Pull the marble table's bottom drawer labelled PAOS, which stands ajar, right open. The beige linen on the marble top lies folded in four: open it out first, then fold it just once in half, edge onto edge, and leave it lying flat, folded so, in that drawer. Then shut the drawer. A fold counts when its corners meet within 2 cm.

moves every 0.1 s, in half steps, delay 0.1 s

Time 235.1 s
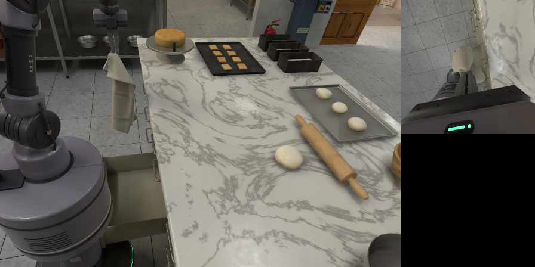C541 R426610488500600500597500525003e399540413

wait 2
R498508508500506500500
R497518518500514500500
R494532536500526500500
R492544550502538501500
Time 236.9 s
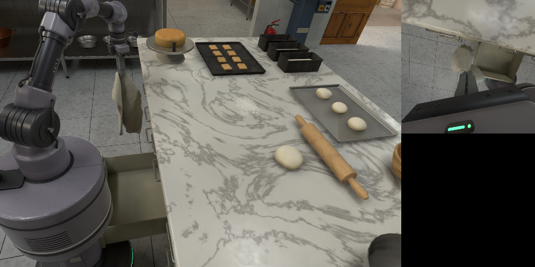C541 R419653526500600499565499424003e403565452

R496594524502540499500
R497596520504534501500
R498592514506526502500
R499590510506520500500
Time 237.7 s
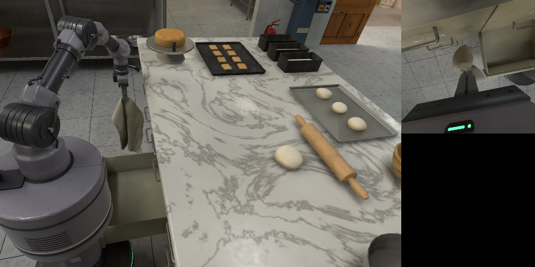C541 R417696533500600501526501403003e405586466

R503586497506500500500
R503586497506500500500
R502586494506500502500
R501586496506500502500
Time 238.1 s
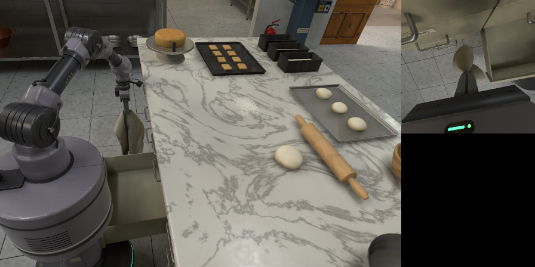C541 R418713532499600504526504403003e407596469

R503582497506500500500
R503574497
R502554499504500501500
R502534499
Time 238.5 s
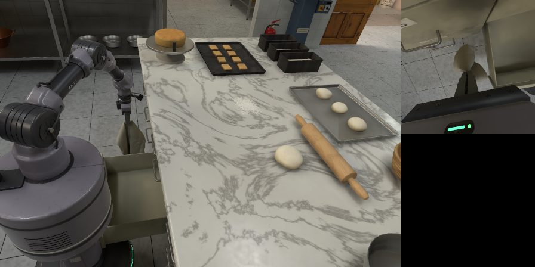C541 R418733531499600507526507404003e408608472

R502514499
R500504500
hold
hold
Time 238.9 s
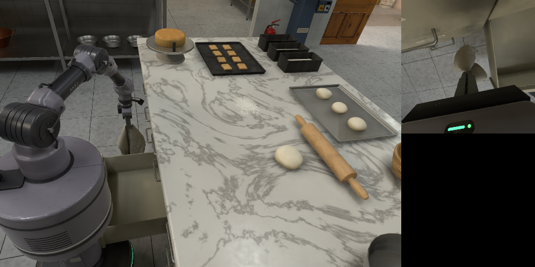C541 R418738531498600508526508404003e408611473

hold
hold
hold
hold
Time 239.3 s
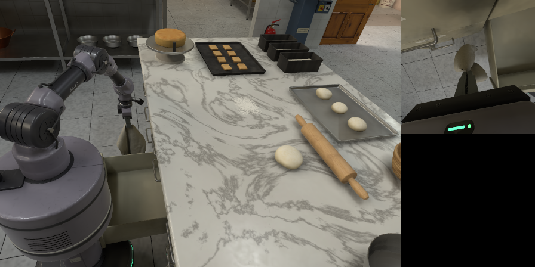C541 R418738531498600508526508404003e408611473

hold
hold
hold
hold
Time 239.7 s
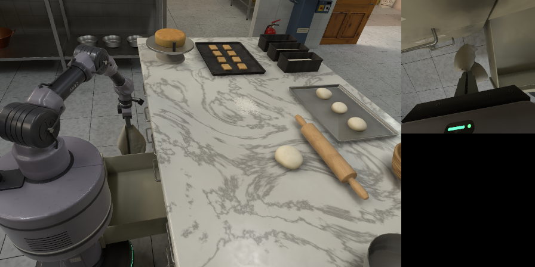C541 R418738531498600508526508404003e408611473

hold
hold
hold
hold
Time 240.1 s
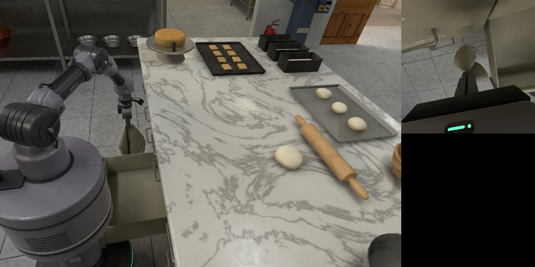C541 R418738531498600508526508404003e408611473

hold
hold
hold
hold
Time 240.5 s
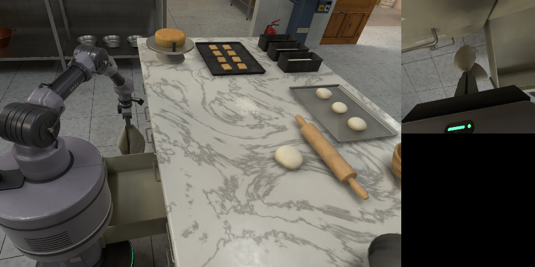C541 R418738531498600508526508404003e408611473

hold
hold
hold
hold
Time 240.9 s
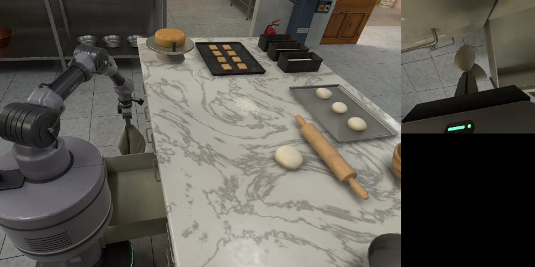C541 R418738531498600508526508404003e408611473

hold
hold
hold
hold
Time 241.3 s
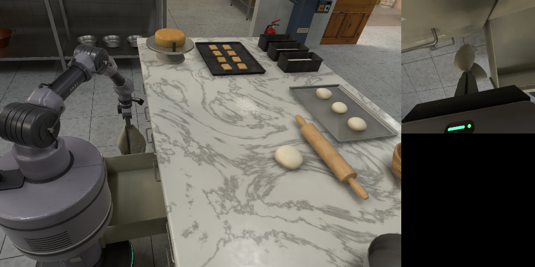C541 R418738531498600508526508404003e408611473

hold
hold
hold
hold
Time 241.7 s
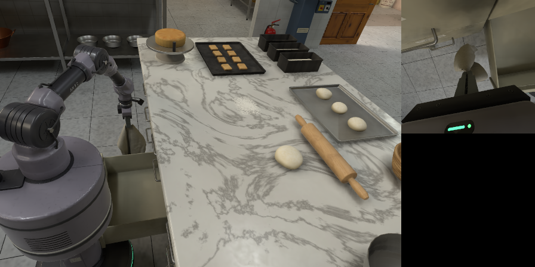C541 R418738531498600508526508404003e408611473

hold
hold
hold
hold
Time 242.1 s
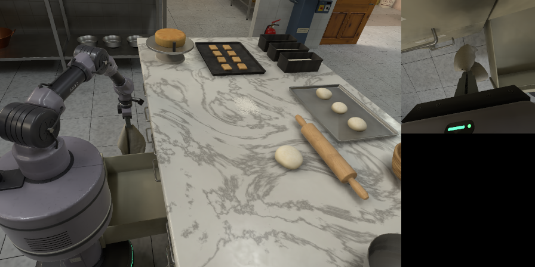C541 R418738531498600508526508404003e408611473

hold
hold
hold
hold
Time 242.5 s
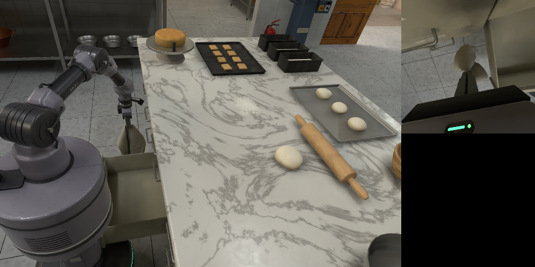C541 R418738531498600508526508404003e408611473

hold
hold
hold
hold
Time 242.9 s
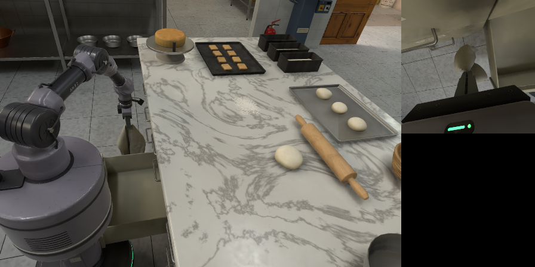C541 R418738531498600508526508404003e408611473

hold
hold
hold
R502514494504500501500
R503532488505500504500
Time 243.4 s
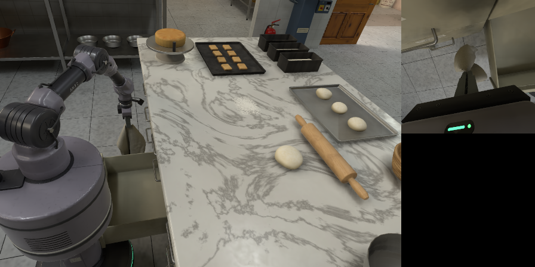C541 R418738531498600508526508404003e408611473

R505548481506500508500
R507556475508500508500
R509554467510500509500
R511546460510500509500
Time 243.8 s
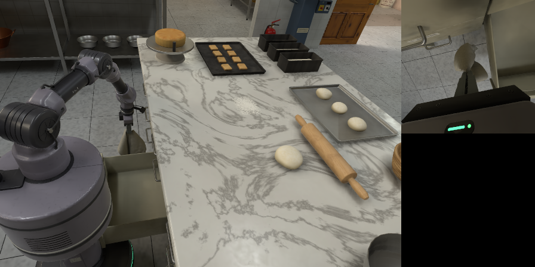C541 R419746528494599511525512404003e412616472

R514532450510500509500
R515518446508500508500
R515510444507500506500
R514508442507500506500
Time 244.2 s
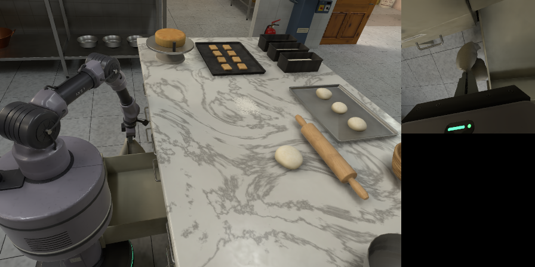C541 R422755518488598518525521405003e419617470

R514510442507500504500
R514512444507500504500
R514514444507500504500
R515514446508500502500
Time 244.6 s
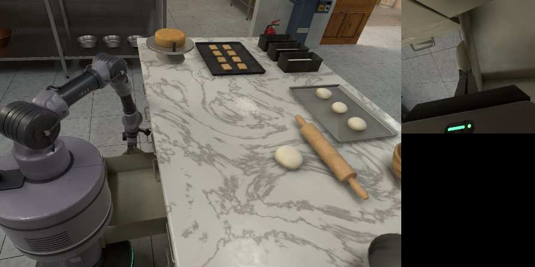C541 R425757504484596524523528407003e427616467

R513512454508500502500
R510510463506500502500
R505506481
R500502494
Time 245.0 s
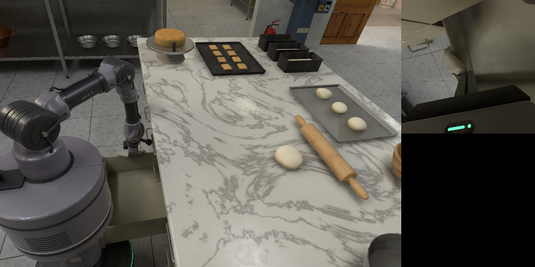C541 R428760494482594530523533408003e434617463

hold
R500500500
hold
hold
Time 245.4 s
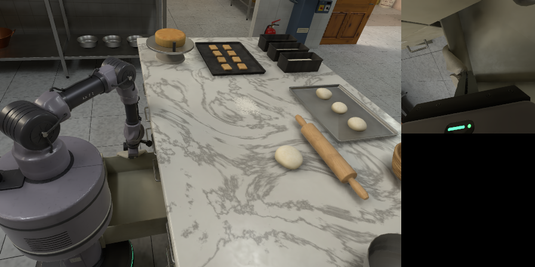C541 R428760493482594530523533408003e435617463

hold
hold
hold
hold
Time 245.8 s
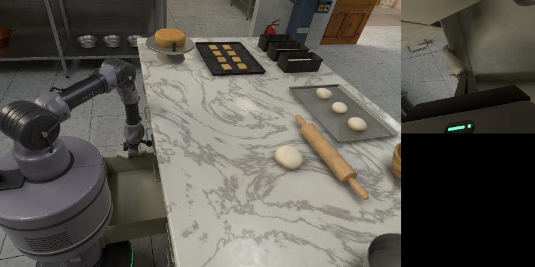C541 R428760493482594529523533408003e435617463

hold
hold
hold
hold
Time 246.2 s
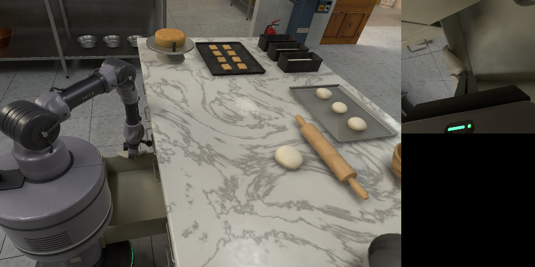C541 R428760493482594529523533408003e435617463

hold
hold
hold
hold
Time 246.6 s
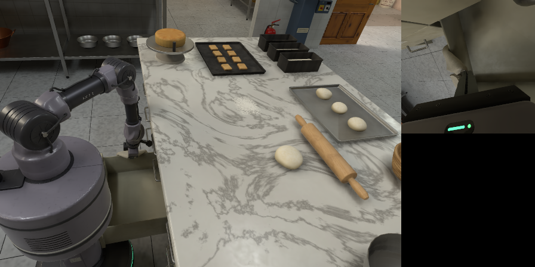C541 R428760493482594529523533408003e435617463

hold
hold
hold
R502512492502500501500
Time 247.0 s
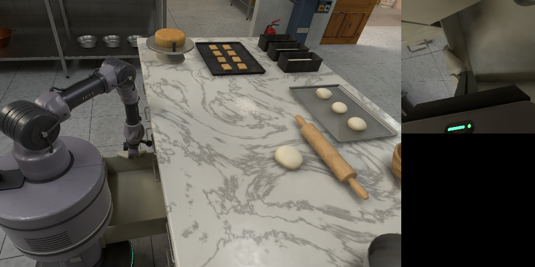C541 R428760493482594529523533408003e435617463

R506526485502500499500
R510536480505502497500
R509544475505502497500
R511546474505500497500
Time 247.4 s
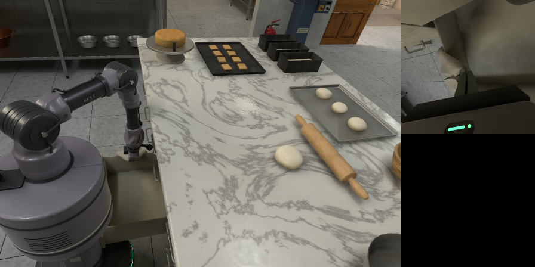C541 R429764491482594531523534409003e437622462

R511546476505500497500
R510548478505502497500
R510548480505502497500
R507548481
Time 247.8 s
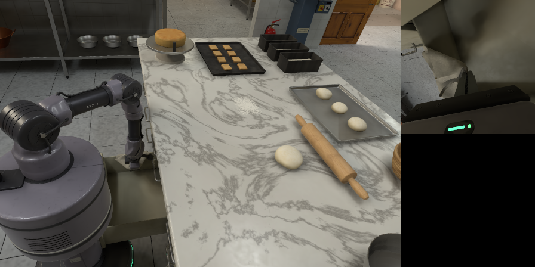C541 R431774486484592534523537410003e440633459

R505548483502502499500
R504548485503502497500
R504546487
R503540490502500499500
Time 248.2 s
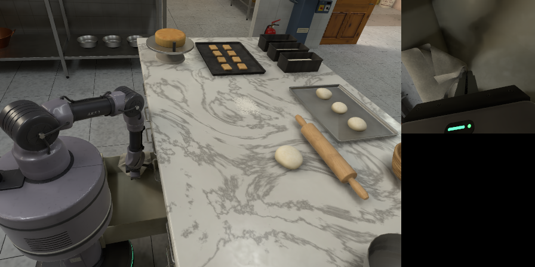C541 R433786481485592537522540411003e442644455

R504532493502500499500
R504518495
hold
hold
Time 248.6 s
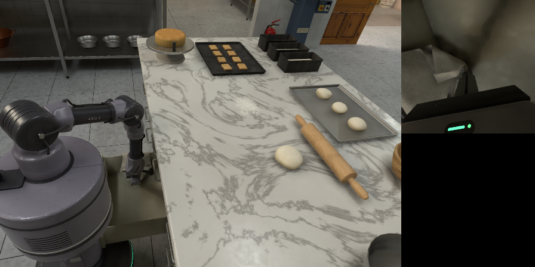C541 R433793480486591538523541411003e442651452

hold
hold
hold
hold
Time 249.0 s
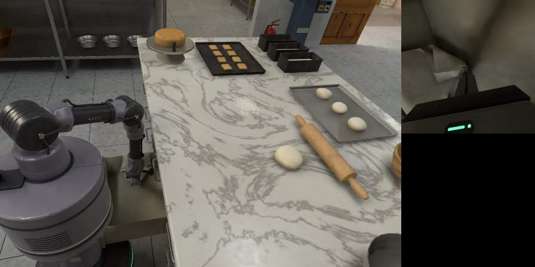C541 R433793480486591538523540411003e442651452

hold
hold
hold
hold
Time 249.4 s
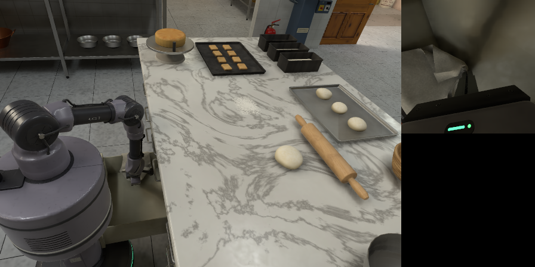C541 R433793480486591538523540411003e442651452

R499492502
R498480506
R495462511498502501500
R494446515495502503500
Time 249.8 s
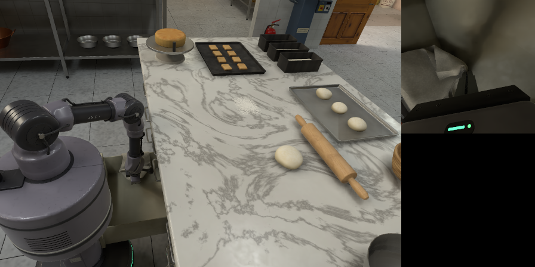C541 R433791480486591538523540411003e442649453

R493432519495502505500
R492424523495502505500
R491422526495502505500
R490422528493502504500
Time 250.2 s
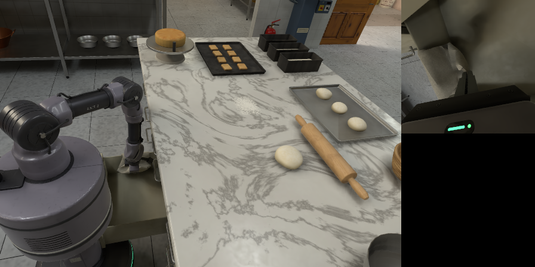C541 R432775485485593535520537409003e441634458

R489424532493504504500
R488426536493504504500
R487428538491506504500
R487428540491506504500
